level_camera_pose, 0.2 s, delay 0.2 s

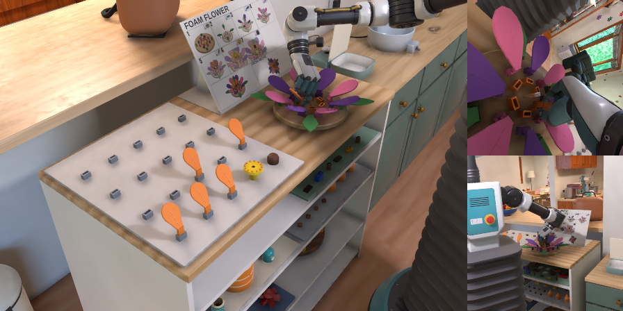R 193 722 1261, -28 93 -24, 53 -6 -84, 3, tips 15 33 123, 16 58 125, 6 45 63, -10 43 56, -22 42 51. Base. Camera 774, -1 59 81, 100 2 0
R548680565472593476553494416003t500500500i500500500m500500500r500500500l500500500 B500500500

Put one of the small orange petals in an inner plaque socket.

R548681565472593476553495416006t500497500i500503500m500501499
